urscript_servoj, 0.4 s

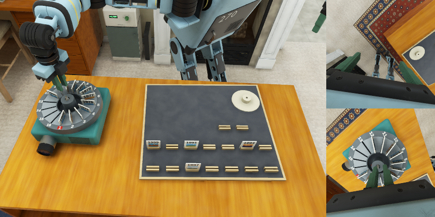R joints 105 129 -81 82 -86 94 -79, 52 -773 182, -1 0 -100, -54 84 0, 15. L joints 124 37 -75 113 108 -106 80, 407 145 284, 0 0 -100, 0 -100 0, 110. Torso joints 440. Base. Camera 736 -804 818, -50 34 -80, 56 83 0
servoj([1.8272, 2.2589, -1.4062, 1.4272, -1.5001, 1.6425, -1.3869]) # right
rq_move(221) # right
servoj([2.1647, 0.6443, -1.3069, 1.9805, 1.8785, -1.8505, 1.4025]) # left
rq_move(0) # left
set_torso([0.440])
set_base([0.000, 0.000, 0.0000])

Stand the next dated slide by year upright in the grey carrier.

servoj([1.8124, 2.2249, -1.3714, 1.6568, -1.4685, 1.6321, -1.2016]) # right
servoj([2.1798, 0.6431, -1.2977, 1.9791, 1.8874, -1.8591, 1.4064]) # left
set_torso([0.436])
